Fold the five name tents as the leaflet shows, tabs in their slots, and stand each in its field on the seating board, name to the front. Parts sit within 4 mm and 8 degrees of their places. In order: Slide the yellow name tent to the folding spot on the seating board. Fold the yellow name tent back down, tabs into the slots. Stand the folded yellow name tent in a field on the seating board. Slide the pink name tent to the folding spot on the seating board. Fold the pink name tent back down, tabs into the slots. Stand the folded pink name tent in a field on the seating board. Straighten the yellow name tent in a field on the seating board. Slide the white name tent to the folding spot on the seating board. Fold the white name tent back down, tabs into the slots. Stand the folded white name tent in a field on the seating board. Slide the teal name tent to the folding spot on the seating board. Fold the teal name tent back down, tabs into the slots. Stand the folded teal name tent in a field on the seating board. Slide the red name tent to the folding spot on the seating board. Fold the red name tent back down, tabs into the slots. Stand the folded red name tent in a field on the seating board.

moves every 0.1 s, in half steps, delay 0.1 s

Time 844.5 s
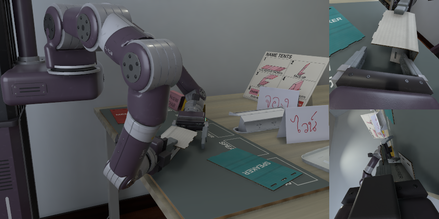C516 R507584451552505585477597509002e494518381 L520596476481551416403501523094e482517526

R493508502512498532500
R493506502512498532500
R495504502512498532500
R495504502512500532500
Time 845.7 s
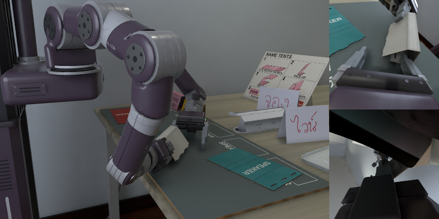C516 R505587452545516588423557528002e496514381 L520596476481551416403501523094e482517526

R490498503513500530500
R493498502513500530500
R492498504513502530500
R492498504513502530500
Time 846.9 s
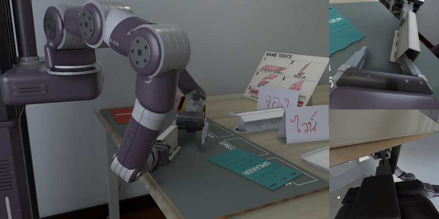C516 R501587453534520592406500535002e498512382 L520596476481551416403501523094e482517526

hold
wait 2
R498498499
R500498500501502496500
hold
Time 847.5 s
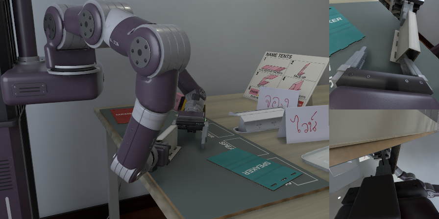C516 R501587453534519592406501535002e498512382 L520596476481551416403501523094e482517526

R500498500
hold
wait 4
R500502500
R500504500
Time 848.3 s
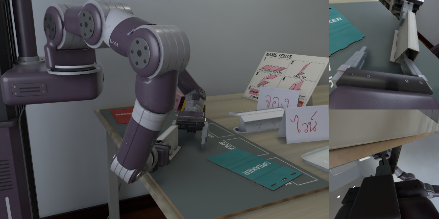C516 R501587453535519592406501535002e498512382 L520596476481551416403501523094e482517526

R497504501
R497504501
R497506503
R495508502
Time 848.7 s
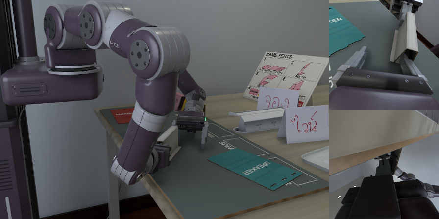C516 R502588453535519592406501535002e498513382 L520596476481551416403501523094e482517526

R495508502
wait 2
R495504502
R495502502
R495500502
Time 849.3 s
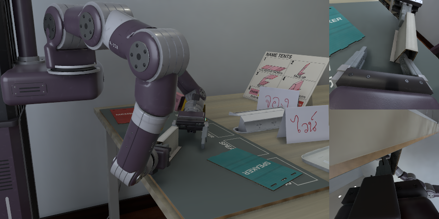C516 R501589453535519592407500536002e497514382 L520596476481551416403501523094e482518526

R495496502
R497494503
hold
R497494501
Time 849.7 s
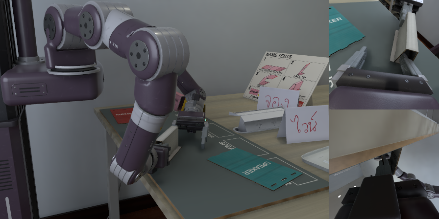C516 R501588453535520591407501536002e497513382 L520596476481551416403501523094e482517526

hold
R497496501
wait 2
R497498501
R497500501503498499515
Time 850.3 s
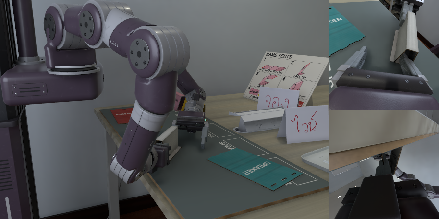C516 R501588453535520591407501536002e498512382 L520596476481551416403501523094e482517526

R497500501503498499508
hold
R499500502500500500500
hold
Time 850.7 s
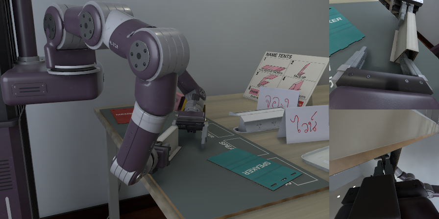C516 R501588453535519592406501535010e498513382 L520596476481551416403501523094e482517526

hold
R498498499
R496498494
R492496487
R491494478
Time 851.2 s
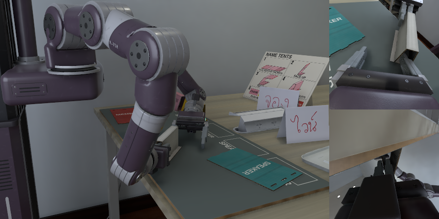C516 R501588453535519592406501535010e497513382 L520596476481551416403501523094e482517526

R490494473
R488494473
R488494473
R491494478
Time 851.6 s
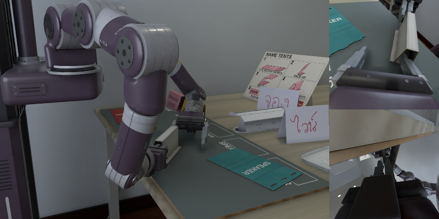C516 R499587447535519592406501535010e492511376 L520596476481551416403501523094e482518526

R493494485
R494494492
hold
hold
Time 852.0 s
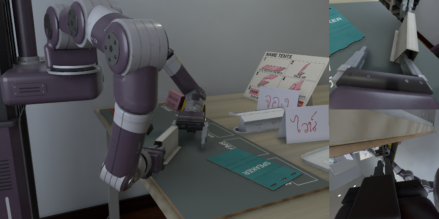C516 R498586443535519592406501535010e488510373 L520596476481551416403501523094e482518526

hold
R497498501498500495520 L498498499
R497496501496500488500 L500494500
R495494502492500480500 L502490507
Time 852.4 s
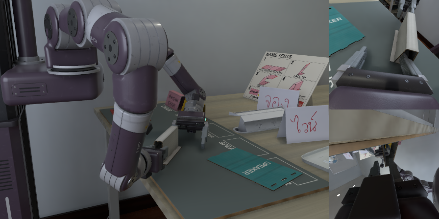C516 R498586443535519592406504535030e488510373 L520596476481551416403501523094e482517526

R495492502490500475500 L500486517
R495490502490500469500 L503480528
R492488504488500466500 L505474535501500498500
R490488505488500466500 L500462532508502496500
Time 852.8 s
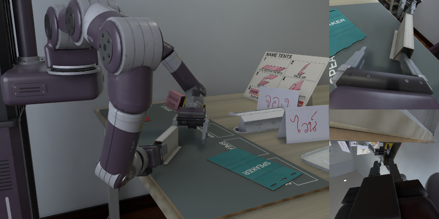C516 R497585444539518590409525534030e486509372 L521593480481552416403502523094e483515528

R490488505488500466500 L493448521516504495500
R488486504486500466500 L485440506523506493500
R488486504486500466500 L482442490528506493500
R488486504486500466500 L476450479530508493500
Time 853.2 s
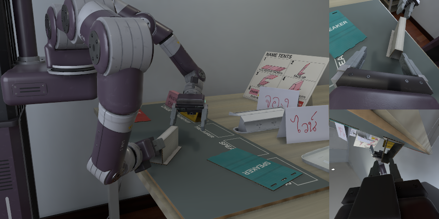C516 R495582444544517588419550531030e483509370 L519582483482563424403503525094e481500528

R488488504488500466500 L469460472530508493500
R488488504488500466500 L462474464529506495500
R487488506486498466500 L454486455525506494500
R485488507486498466500 L449492451523506495500
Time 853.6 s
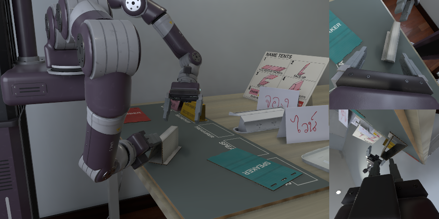C516 R493580445548513587435571525030e478510368 L513575477483578440405502530094e476482520

R485490507488500466500 L451492451523506495500
R485490507488500466500 L457492458521506495500
R485490507486500466500 L466494465518504496500
R485490506486500466500 L476494473513504498500
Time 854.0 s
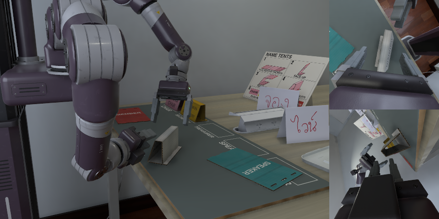C516 R490578446550509586455588517030e473512367 L503574467484587454406501534094e469474510

R485490506488500468500 L483496481507502498500
R490494505492500480500 L491498490
L494498498502500501500
hold
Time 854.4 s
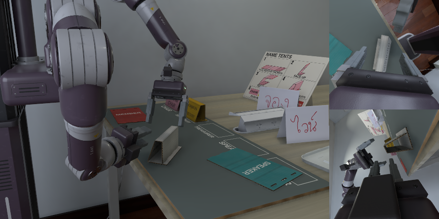C516 R488577447552506585472596511030e468514366 L501574463485590458406500535094e466471505

hold
hold
hold
R490494503494500485500 L500506500498500499491
R484492505489500471500 L500512500500500500481
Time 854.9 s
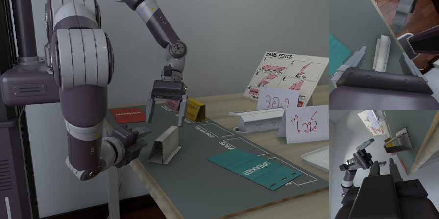C516 R487577447552506585473596510030e467514365 L501574463485590459406500535094e466471505

R481490506488500466500 L500518500500502500500
R483490507488498466500 L503522499500502500490
R485492507486498466500 L502530501
R485492507486500466500 L499534502501500498491
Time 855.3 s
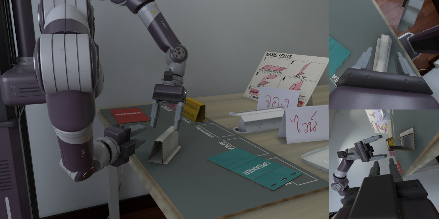C516 R484575448552501585494600502030e463516364 L501578463484590459407499536065e468474504

R482492509487500464500 L499532502
R482492509486500466500 L499528502498500499490
R483492507488500466500 L499520502
R483492507490498469500 L499512504
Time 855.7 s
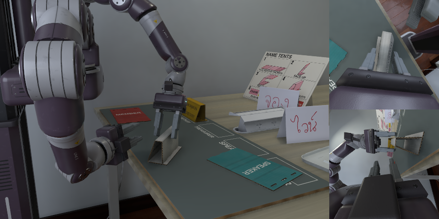C516 R481573450552495585523597491030e456519364 L501585463484590459407500536046e470481504

R489494507492498480500 L499506502
Re500506494
hold
hold
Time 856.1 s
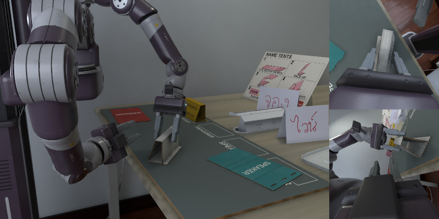C516 R479573450551493586535593487030e455520364 L501587463484590459407500536046e470481504

L499498502500500500497
hold
hold
L497498501
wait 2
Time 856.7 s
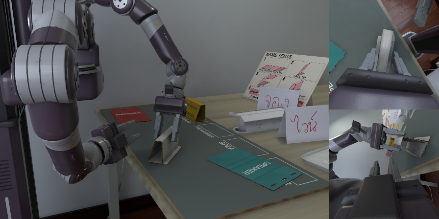C516 R479573450551493586535593487030e455519364 L501587463484590459407500536046e470481504

L499498502500500500497
hold
L499500502500500500497
hold
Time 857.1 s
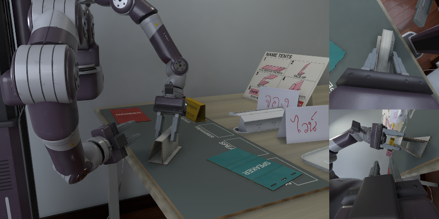C516 R479573450551493586535593487030e455519364 L501586463484590459407500536037e470481504

L497498501501500498497
hold
L497500501500500500497
L499500502
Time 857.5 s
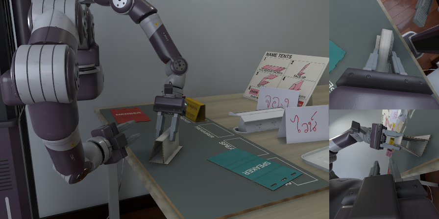C516 R479573450551493586535593487030e455519364 L501586463485590459407500536035e470481503

hold
hold
L499486502
L503472503
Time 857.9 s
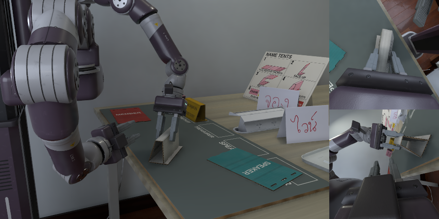C516 R479573450551493586535593487030e455520364 L501586463484590459407500536034e470480504

L511460512500496500497
L519456524500490500500
L530468547500480500500
L540486567500474500500
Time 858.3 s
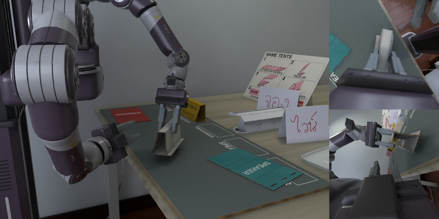C516 R479573450551493586535593487030e455519364 L504579465486590459405500532033e469475506

L547498578500470500500
L552500577500468500500
L553500573500468500500
L555498574500468500500
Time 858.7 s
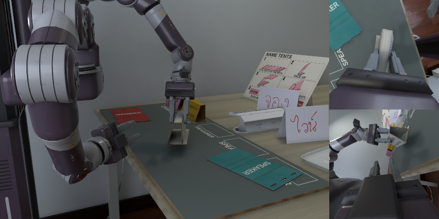C516 R479573450551493586534593487030e455519364 L514577480495590456401500511033e471474515

L557496575501468498500
L555496574503468499500
L553496573502468501500
L554498571500470500500
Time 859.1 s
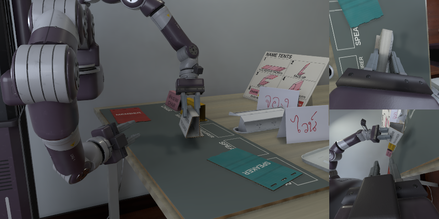C516 R479573450551493586534593487030e455519364 L526577496505590456401500488033e474476524

L557500568501474498500
L563504564501478498500
L568506560501484498500
L572506555501488498500
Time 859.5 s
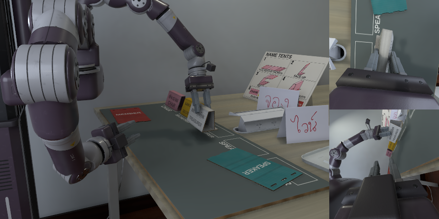C516 R479573450551493586534593487030e455519364 L538577510513590458405499469033e479480532

L563514545501490498500
L548524533501492498500
L527530520
L511528510
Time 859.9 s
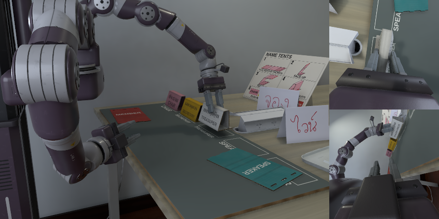C516 R479573450551493586534593487030e455519364 L552581521516590459408499461033e485494537

L502518505
hold
L498498499
hold
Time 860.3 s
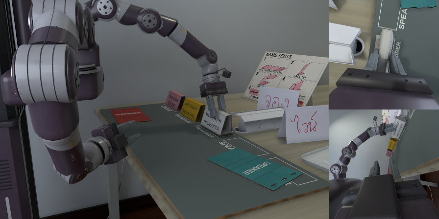C516 R479573450551493586534593487030e455519364 L553585522517590459408500461033e486496537

hold
hold
L494500504
L490502505500502500500
L492504506
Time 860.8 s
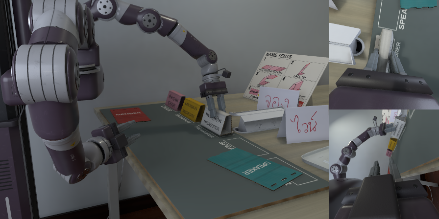C516 R479573450551493586534593487030e455519364 L553585521517590459408500461033e485496538

L496504505
L499504504
L499502502
L497502501
